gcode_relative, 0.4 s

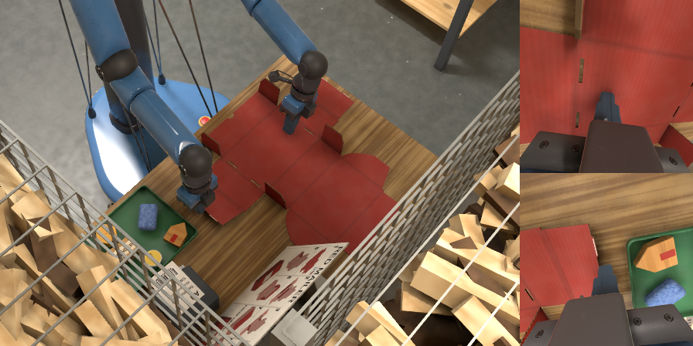R 507 -293 822, 1 -1 -100, 0 -100 1, 0. L 507 54 795, 0 -31 -95, 0 -95 31, 0. Base. Camera 1129 -846 2503, -30 38 -87, 74 67 4

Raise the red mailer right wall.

T1 G91 G1 X-0.5 Y34.0 Z27.5 A0.1 B-2.0 C-0.1 S0.0
T2 G91 G1 X0.2 Y-0.3 Z0.0 A-0.2 B0.1 C0.0 S0.4
